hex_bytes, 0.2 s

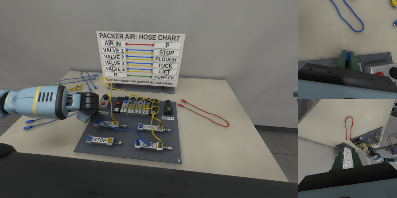R 550 272 239, -67 67 32, -43 0 -90, 25. L -341 499 296, -47 85 22, 38 -3 92, 13. Base. Head 5 50. Camera 522, 0 76 64, 100 0 0

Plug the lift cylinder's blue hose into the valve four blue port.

800800800800800800C59800800800800800800FF8800800800800800
